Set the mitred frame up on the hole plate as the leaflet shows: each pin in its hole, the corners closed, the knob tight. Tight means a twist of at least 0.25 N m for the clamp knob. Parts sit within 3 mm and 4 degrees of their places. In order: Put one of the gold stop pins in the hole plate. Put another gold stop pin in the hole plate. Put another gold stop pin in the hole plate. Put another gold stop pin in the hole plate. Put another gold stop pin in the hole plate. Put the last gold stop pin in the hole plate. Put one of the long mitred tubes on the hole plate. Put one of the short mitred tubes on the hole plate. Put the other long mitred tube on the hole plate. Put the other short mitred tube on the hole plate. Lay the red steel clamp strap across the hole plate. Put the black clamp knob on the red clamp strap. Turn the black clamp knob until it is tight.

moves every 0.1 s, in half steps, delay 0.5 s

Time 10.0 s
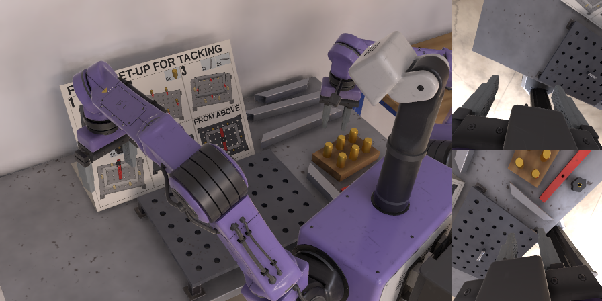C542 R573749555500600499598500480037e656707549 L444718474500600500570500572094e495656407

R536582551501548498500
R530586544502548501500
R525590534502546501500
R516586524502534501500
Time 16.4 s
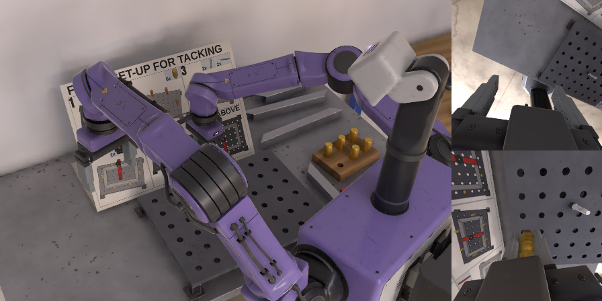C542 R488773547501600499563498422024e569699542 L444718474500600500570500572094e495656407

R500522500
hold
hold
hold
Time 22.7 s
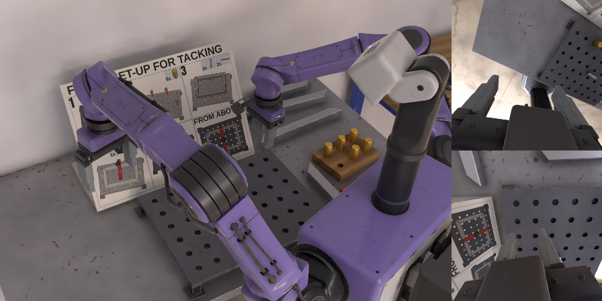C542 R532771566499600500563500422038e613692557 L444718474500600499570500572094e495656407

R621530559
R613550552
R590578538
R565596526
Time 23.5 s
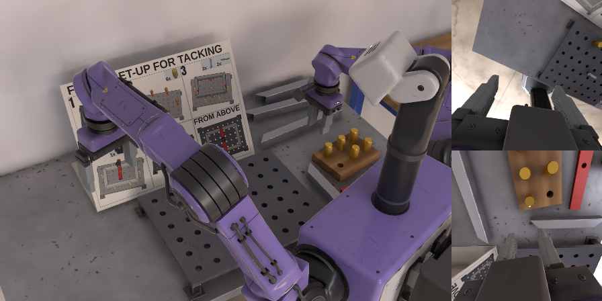C542 R571775584499600499563500422038e649704553 L444718474500600500570500572094e495656407

R503552499
R501538498
R501522498
hold
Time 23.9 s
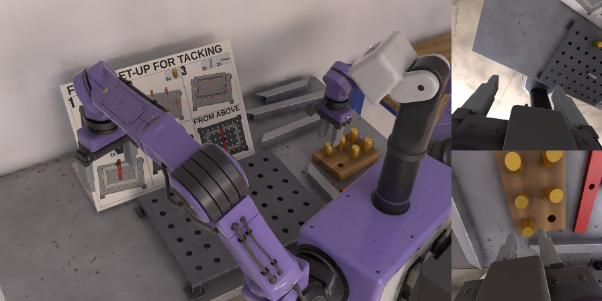C542 R579791587500600499563499422038e652710552 L444718474500600500570500572094e495656407

R500502500
R500500500500500500462
hold
hold
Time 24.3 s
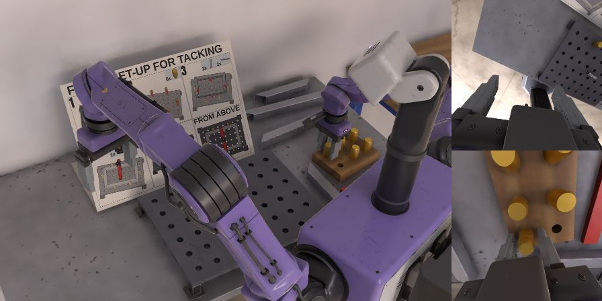C542 R580801587500600499563499422038e649710554 L444718474500600500570500572094e495656407

hold
hold
hold
R500492500
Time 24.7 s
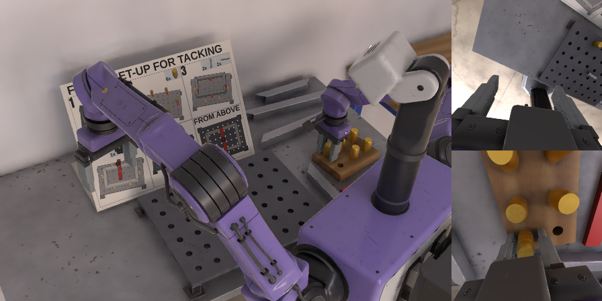C542 R580802586500600499563500422027e649711554 L444718474500600500570500572094e495656407

R502480501
R502464501
R502450501
R501436498
R499426497
R493414495
R485406490
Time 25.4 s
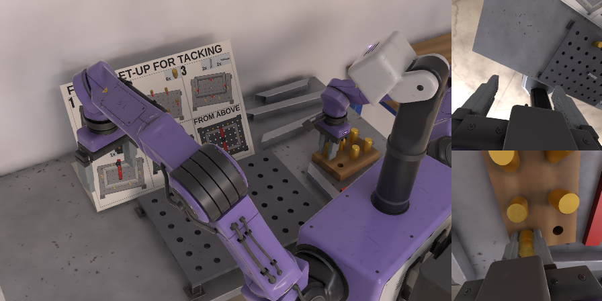C542 R580801587500600499563499422024e649711554 L444718474500600499570500572094e495656407

R466402478
R444406462
R418422446
R401442434
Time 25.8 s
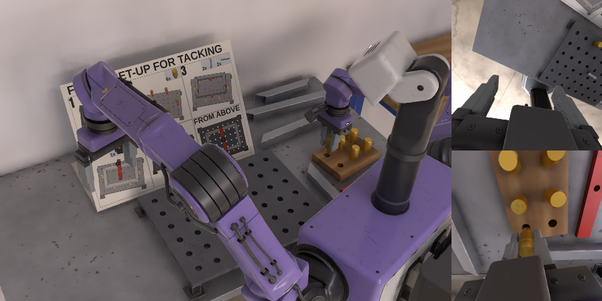C542 R580792587500600500563500422024e653711552 L444718474500600499570500572094e495656407

R392464426
R389480423
R390488419
R390490419
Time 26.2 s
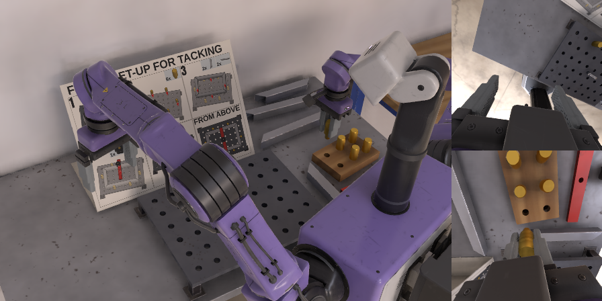C542 R576777584500600500563500422024e652707551 L445718474500600499570501572094e495656407

R391492422
R392494424
R391496424
R389498423
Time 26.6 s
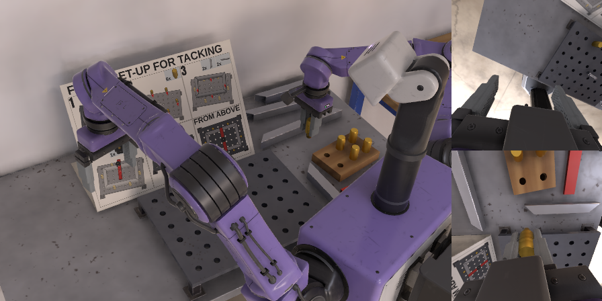C542 R559769573501600500563499422024e639696554 L444718474500600499570501572094e495656407

R387502422
R387506422
R388508420
R389504421
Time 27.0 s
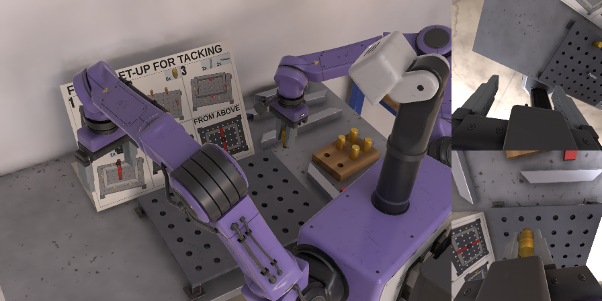C542 R542768560501600500563499422024e622690556 L444718474500600499570501572094e495656407

R390502419
R390498419
R390498415
R390498415
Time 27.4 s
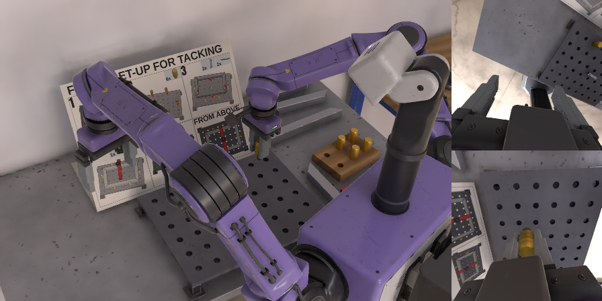C542 R523768548501600500563499422024e603688554 L444718474500600499570501572094e495656407

R394500416
R394502421
R397514424
R398528427
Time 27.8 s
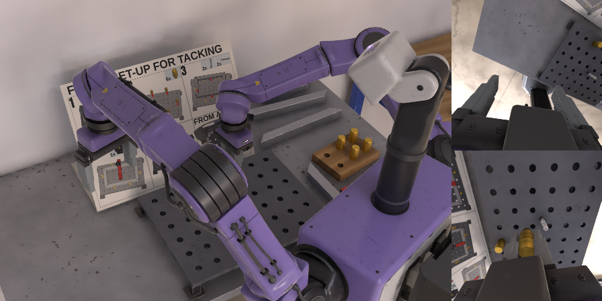C542 R506769535501600500563499422024e585689548 L444718474500600499570501572094e495656407

R411546438
R424560452
R450570474
R474572490
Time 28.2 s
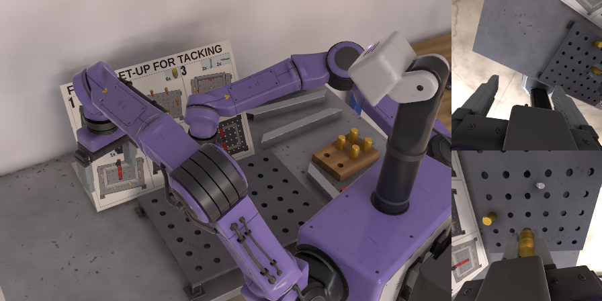C542 R488769521501600499563499422024e568693538 L444718474500600499570501572094e495656407

R491566501
R497558503
R499542502
R500530500
